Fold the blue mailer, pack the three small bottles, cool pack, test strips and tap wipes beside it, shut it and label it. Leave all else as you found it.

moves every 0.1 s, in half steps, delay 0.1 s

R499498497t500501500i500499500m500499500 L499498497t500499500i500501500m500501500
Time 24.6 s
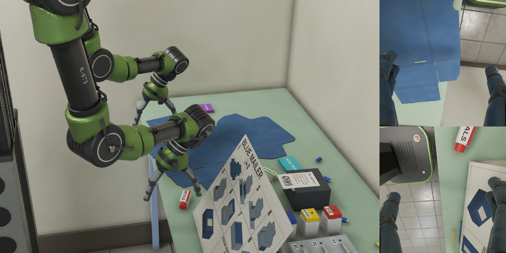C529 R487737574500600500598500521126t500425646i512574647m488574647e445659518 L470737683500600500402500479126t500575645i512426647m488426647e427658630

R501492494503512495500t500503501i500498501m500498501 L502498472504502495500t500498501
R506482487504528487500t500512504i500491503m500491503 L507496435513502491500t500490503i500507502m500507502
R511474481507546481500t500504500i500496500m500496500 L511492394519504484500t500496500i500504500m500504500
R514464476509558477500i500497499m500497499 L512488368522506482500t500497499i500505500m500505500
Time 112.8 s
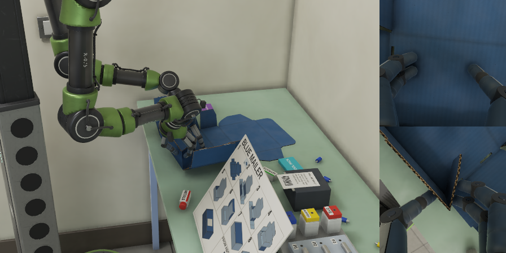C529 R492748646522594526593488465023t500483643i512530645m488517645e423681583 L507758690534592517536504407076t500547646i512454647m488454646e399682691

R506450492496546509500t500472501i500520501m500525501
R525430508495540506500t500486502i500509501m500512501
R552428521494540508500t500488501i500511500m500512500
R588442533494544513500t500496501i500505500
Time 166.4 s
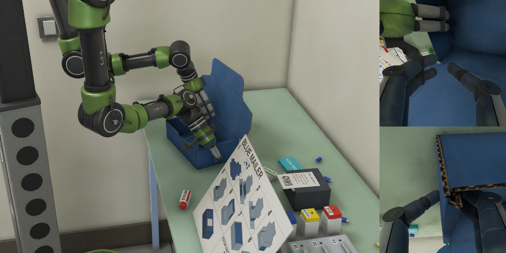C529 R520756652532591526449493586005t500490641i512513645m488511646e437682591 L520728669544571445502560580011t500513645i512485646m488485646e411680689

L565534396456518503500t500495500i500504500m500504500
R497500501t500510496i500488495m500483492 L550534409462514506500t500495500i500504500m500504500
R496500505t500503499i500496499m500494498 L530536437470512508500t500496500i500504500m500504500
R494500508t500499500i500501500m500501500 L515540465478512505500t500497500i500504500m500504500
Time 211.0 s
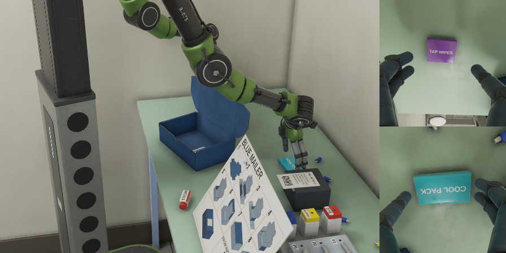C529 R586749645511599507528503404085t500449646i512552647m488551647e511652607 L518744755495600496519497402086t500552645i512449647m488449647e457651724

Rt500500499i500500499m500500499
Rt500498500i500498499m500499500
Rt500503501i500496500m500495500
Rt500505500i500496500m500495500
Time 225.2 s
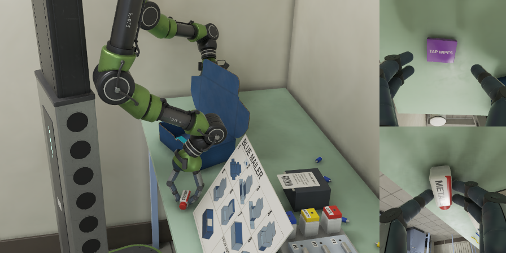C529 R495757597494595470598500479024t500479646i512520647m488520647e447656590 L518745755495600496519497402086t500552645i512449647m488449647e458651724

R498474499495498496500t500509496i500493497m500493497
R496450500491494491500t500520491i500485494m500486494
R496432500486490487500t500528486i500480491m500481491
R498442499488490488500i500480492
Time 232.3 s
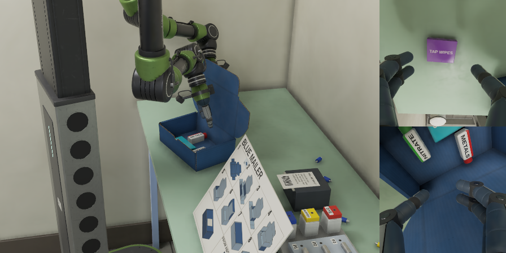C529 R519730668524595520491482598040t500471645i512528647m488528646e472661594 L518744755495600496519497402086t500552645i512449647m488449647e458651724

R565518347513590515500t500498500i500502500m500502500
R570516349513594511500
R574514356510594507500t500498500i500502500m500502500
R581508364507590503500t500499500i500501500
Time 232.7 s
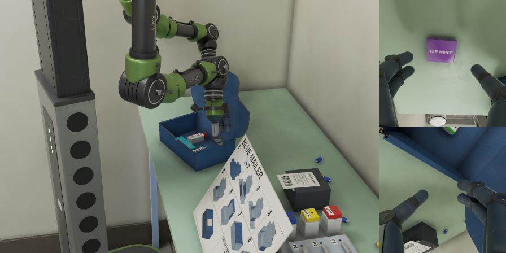C529 R530733643525596515540476588044t500469645i512530647m488530646e465660588 L518744755495600496519497402086t500552645i512449647m488449647e458651724

R587504373504584500500t500498500i500502500m500502500
R592500378505578498500t500499500
R596500379505574498500t500498500i500502500m500502500
R596502379509570500500t500499500
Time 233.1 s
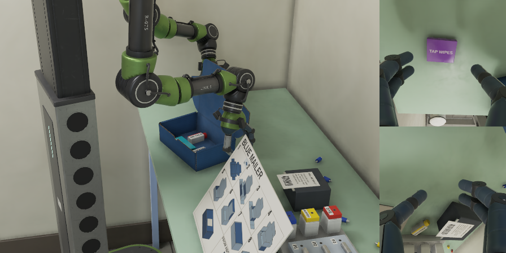C529 R545733623529596507575473561047t500467645i512532647m488532646e464660594 L518745755495600496519497402086t500552645i512449647m488449647e458651724

R594506379513568504500t500498500i500502500m500502500
R588512376519566507500i500501500
R578518373524562509500t500498500i500502500m500502500
R559524368530560512500
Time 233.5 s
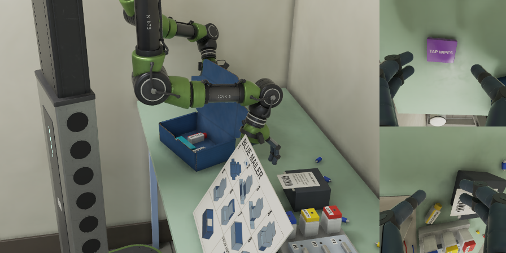C529 R559735604527596506592472527050t500466645i512533647m488533646e475661598 L518745755495600496519497402086t500552645i512449647m488449647e458651724

R538528365534558512500t500498500i500502500m500502500
R516536366533556514500
R503540373527552513500t500499500
R497532410517538510500
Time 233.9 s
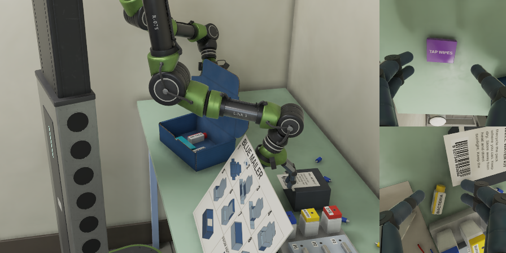C529 R563740585524596515597477496053t500464645i512535647m488535646e484660596 L518744755495600496519497402086t500552645i512449647m488449647e458651724

R496518449
hold
hold
hold
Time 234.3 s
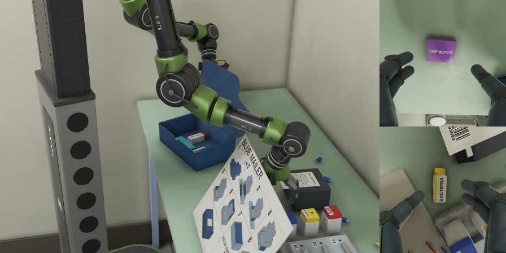C529 R563744576522596517596481482054t500464645i512535647m488535646e491659592 L518744754495600496519497402086t500552645i512449647m488449647e458651724

hold
hold
hold
hold
R499498502
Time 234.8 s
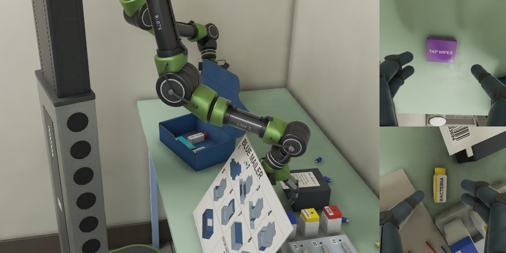C529 R563744576522596517596481482054t500464645i512535647m488535646e491659592 L518744755495600496519497402086t500552645i512449647m488449647e458651724

hold
hold
hold
hold
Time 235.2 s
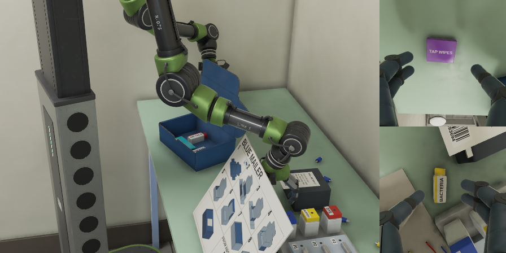C529 R563743576522596517596481482054t500464645i512535647m488535646e491659592 L518744755495600496519497402086t500552645i512449647m488449647e458651724

R504528502492506512500
R509556504483512525500
R511572505476518535500
R508568506474518536500t500504500i500496500m500496500
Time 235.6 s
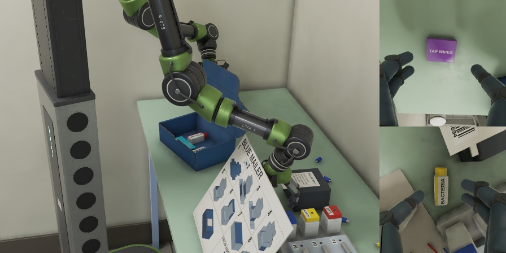C529 R564750577513599510597490478054t500464645i512535647m488535646e499657590 L518744755495600496519497402086t500552645i512449647m488449647e458651724

R505552504480514528500t500505500i500495500m500495500
R501536503487508518500t500505500i500495500
R497518501t500505500i500495500m500495500
R496508500t500505500i500495500m500495500
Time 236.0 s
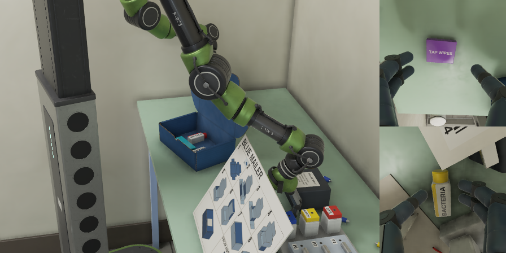C529 R565758577500600500596500473043t500469645i512530647m488530646e513651589 L518745755494600496519497402086t500552645i512449647m488449647e457651724

Rt500505500i500495500m500495500
Rt500505500i500495500m500495500
Rt500505500i500495500m500496500
Rt500505500i500495500m500496500
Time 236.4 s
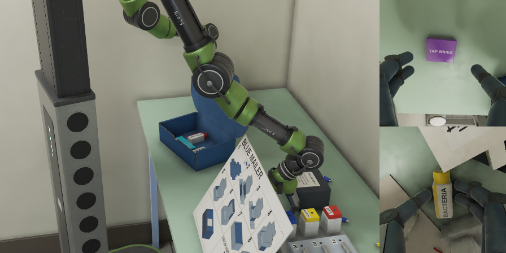C529 R565758577500600500596500472031t500476645i512524647m488524646e514651588 L518744755495600496519497402086t500552645i512449647m488449647e457651724

R498496499t500505500i500495500m500496500
R498494499501500498500t500505500i500495500m500496500
R498486499500500496500t500505500i500495500m500496500
R497472501498500495500t500499500i500500499m500496500
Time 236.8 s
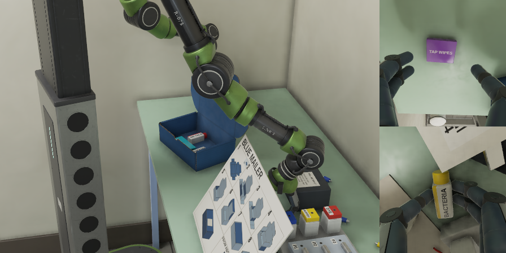C529 R565758577500600500596499472023t500480646i512520647m488521647e513652589 L518744755495600496519497402086t500552645i512449647m488449647e457651724

R496450500497500492500t500505498i500495498m500497499
R496432500496502489500t500516493i500487495m500489496
R496442500498502490500t500526488i500481493m500483493
R496464500t500527487i500479492m500480492
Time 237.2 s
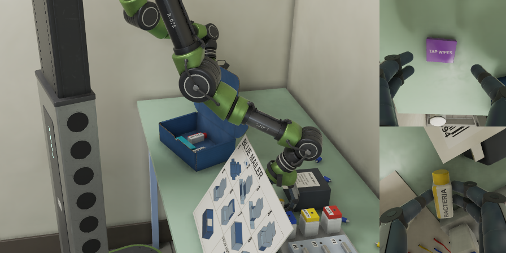C529 R565749577505600498596494472020t500482644i512519646m488519646e502656591 L518744755495600496519497402086t500552645i512449647m488449647e457651724

Rt500525488i500478492
Ri500478491
hold
hold
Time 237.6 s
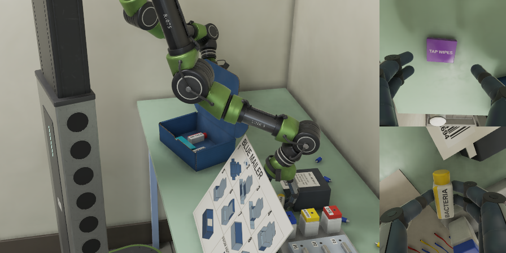C529 R565748577506600498596493472020t500482644i512519646m488519646e501656591 L518744755495600496519497402086t500552645i512449647m488449647e458651724

R481486516498478490500
R465476536495454482500
R451468561494434480500
R448464577495424482500
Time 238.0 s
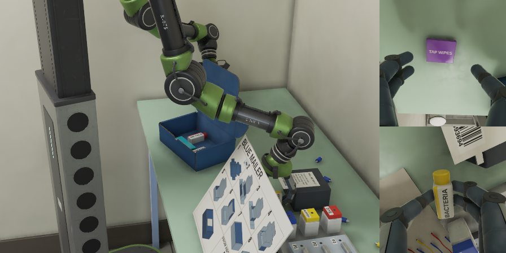C529 R561745581514599498599486490020t500482644i512519646m488519646e490659595 L518744754494600496519497402086t500552645i512449647m488449647e457651724

R447466592495420487500
R447472601495418491500
R449476611497416496500
R448480617498416499500
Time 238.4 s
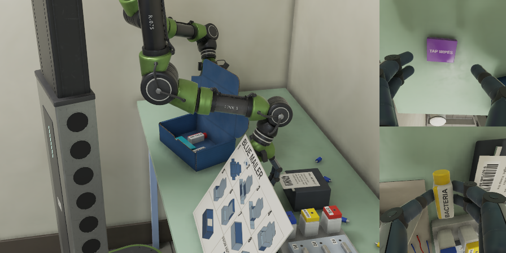C529 R554740595519598503594481529020t500482644i512519646m488519646e478661598 L518744755495600496519497402086t500552645i512449647m488449647e458651724

R448482622498416499500
R447486625497418501500
R445488629499418502500
R445488633499418502500
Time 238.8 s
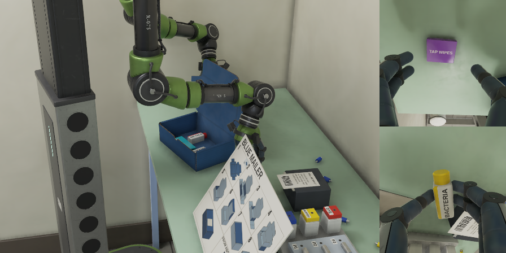C529 R545738618516598510566482573020t500482644i512519646m488519646e469660596 L518744755495600496519497402086t500552645i512449647m488449647e458651724

R444488635499418502500
R442488634499418502500
R440486635497418501500
R435484635496418503500
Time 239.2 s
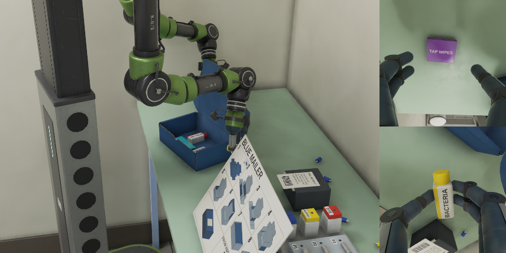C529 R536736640510599514527484595020t500482644i512519646m488519646e470661595 L518745755495600496519497402086t500552645i512449647m488449647e458651724

R431484635495418502500
R429484634495420502500t500524489m500479491
R429488630493424501500
R432492623490430502500
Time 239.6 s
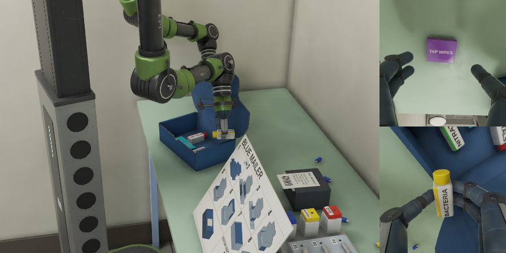C529 R525733662503599512483488598020t500482644i512519646m488519646e475661600 L518744755495600496519497402086t500552645i512449647m488449647e458651724

R440506607487440500500
R450524589485450499500
R466556561487462500500
R482586533488472501500
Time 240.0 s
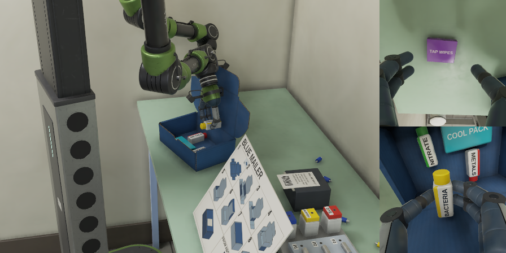C529 R516737678500600504455496589020t500482644i512519646m488519646e479659612 L518745755495600496519497402086t500552645i512449647m488449647e458651724

R492602512493482501500
R497600501
R500580496501496498500
R500556496
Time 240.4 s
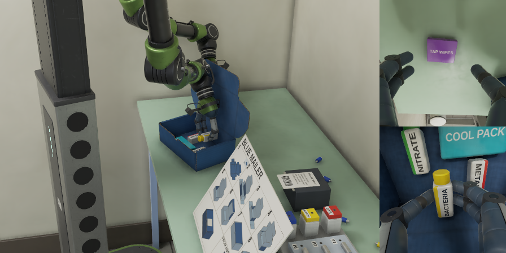C529 R516753679500600501448499585020t500482644i512519646m488519646e481657621 L518745755495600496519497402086t500552645i512449647m488449647e458651724

R500534496501500498500
R499518497t500518493i500483494m500484494
R498508499t500506498i500494498m500494498
Rt500499500i500501500m500501500
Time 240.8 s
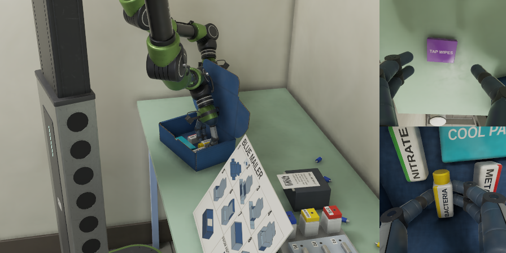C529 R516757679501600501448499585020t500482644i512519646m488519646e482657623 L518745755495600496519497402086t500552645i512449647m488449647e457651724

Rt500498500i500502500m500502500
Rt500498500i500503500m500503500
Rt500497500i500504500m500504500
Ri500503500
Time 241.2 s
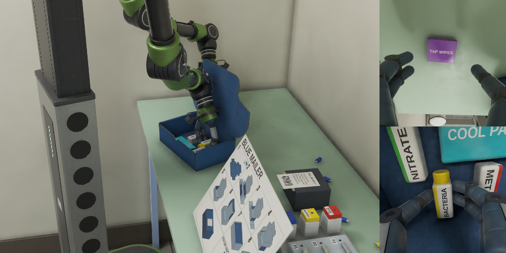C529 R516758679501600501448499585027t500479645i512522647m488522646e482657623 L518745755495600496519497402086t500552645i512449647m488449647e458651724

Rt500497500
R499498497i500501500
R499496497t500498500i500501500
R499490497
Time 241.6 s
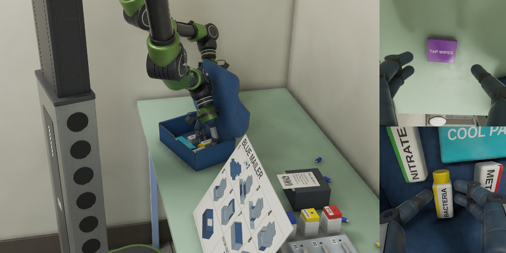C529 R516757679501600501448499585032t500476645i512524647m488525646e482657623 L518745755495600496519497402086t500552645i512449647m488449647e458651724

R499472497t500498501
R499448497
R498420499499498502500
R499400497
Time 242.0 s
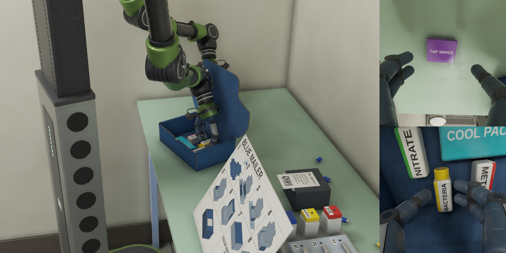C529 R516751679501600501448499585034t500474646i512525647m488525646e481658619 L518745755495600496519497402086t500552645i512449647m488449647e458651724

R499388497500498500500
R498392495503498499500
R499420497
hold
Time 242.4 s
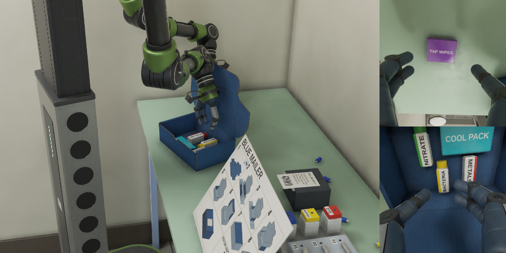C529 R516734679501600502447499585034t500474646i512525647m488525646e479659613 L518745755495600496519497402086t500552645i512449647m488449647e458651724

R499482497
hold
hold
hold
hold
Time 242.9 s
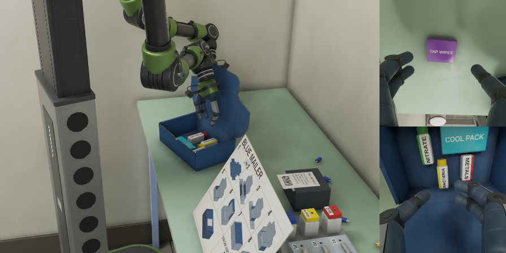C529 R516732679501600502446499584034t500474646i512525647m488525646e478659612 L518745755495600496519497402086t500552645i512449647m488449647e458651724

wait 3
R507484461513518502500i500501500m500501500 L498526499502500496500
R516468425528536502500t500499500m500502500 L498554499506500492500
R521452392537552502500 L496568498506498492500
R520442379539560503500i500501500 L495566496508498493500t500496500i500504500m500503500
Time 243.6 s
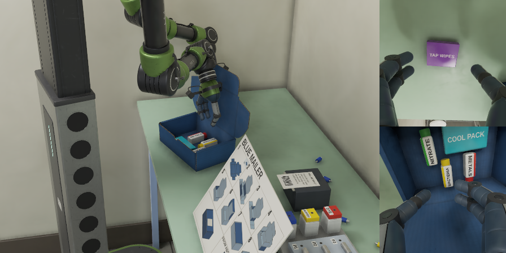C529 R518728671501599513460488591036t500473646i512526647m488526646e475661601 L518751755497600498519498402086t500552645i512449647m488449647e459650725

R519434372537564502500 L497550496t500495500i500505500m500504500
R515430372533566500500t500499500i500501500m500501500 L497538496504500497500t500495500m500504500
R513428375529566496500 Lt500495500i500505500m500504500
R510430383525566494500t500499500i500501500 L498510499t500495500i500505500m500504500
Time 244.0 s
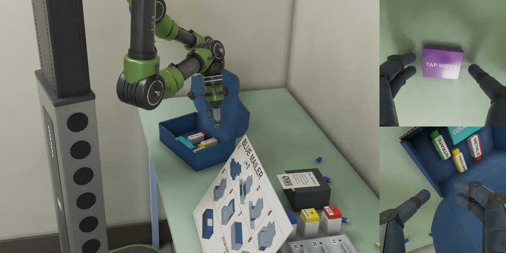C529 R521717651508595531494470595037t500472646i512527647m488527646e462659583 L518758755499600500519500402076t500547645i512454647m488453647e464647729

R507432388520564494500 Lt500495500i500505500m500505500
R504434393517562493500t500499500i500501500m500501500 Lt500495500i500505500m500505500
R502440403514558494500 Lt500495500i500505500m500505500
R500448416511554492500 Lt500495500i500505500m500505500
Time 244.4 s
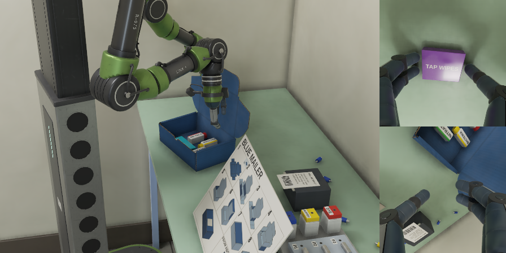C529 R523708635521591536522460589039t500471646i512527647m488527646e449655577 L518759755499600500519500402066t500541645i512459647m488458647e464647730

R501460434507546495500 Lt500495500i500505500m500505500
R501472452506536496500 L498494499t500495500i500505500m500505500
R502484468504528497500 L498486499t500499500i500505500m500505500
R501494479504522497500 L498472499497500501500i500501500m500501500
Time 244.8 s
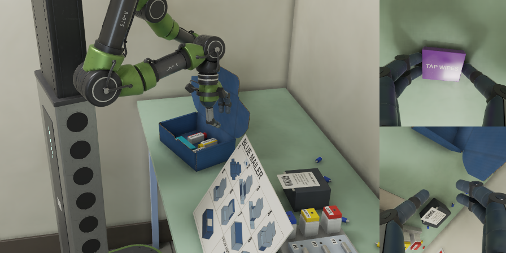C529 R524701624533588533543455578040t500471646i512528647m488528646e437651577 L518758755499600500519500402057t500537646i512463647m488463647e463647729

R499500488503516499500 L498448499492502503500t500489498i500508499m500508499
R497502492502510501500 L500430500488504507500t500477494i500515497m500515497
L500442500488504506500t500470491i500522495m500522495
L500464500i500523495
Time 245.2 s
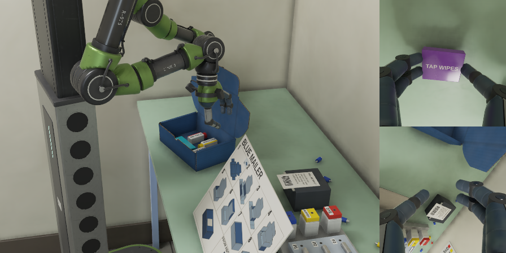C529 R524701623535588532548454574040t500471646i512528647m488528646e436650578 L518750755497600495518496402053t500534644i512464647m488463647e460649727

R498500499500502500500 Lt500472492i500525494m500524494
hold
Lt500473492
hold
L480492495499498502500
